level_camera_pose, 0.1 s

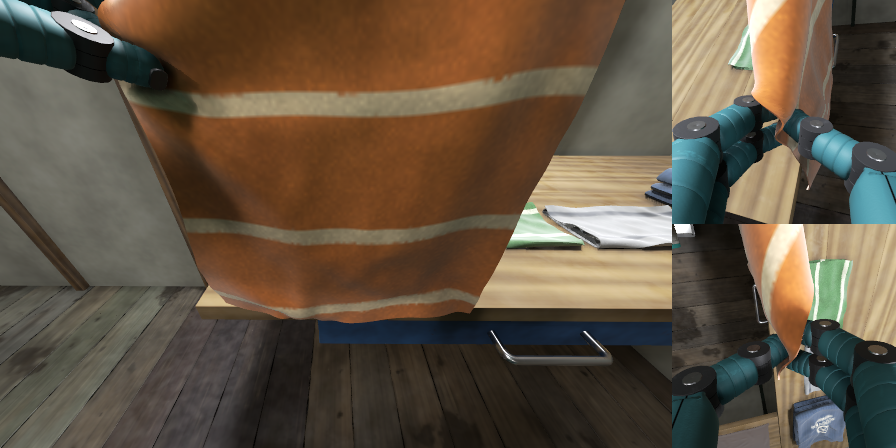R 109 -188 146, 13 96 23, 0 -23 97, 0, tips 0 -4 143, 12 6 145, -12 6 146. L -107 -12 148, 79 53 32, 19 29 -94, 0, tips 0 7 145, 12 -3 145, -12 -3 146. Base. Head 0 32. Camera 1067, 0 53 85, 100 0 0
R527453286513596523500477597000t500500500i500500500m500500500 L473497287579553532519529406000t500500500i500500500m500500500 B500500500 E500500

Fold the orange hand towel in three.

R527457283513597519500481598000t500507497i500493497m500493497 L474502284579553531519527406000t500490495i500506497m500510496
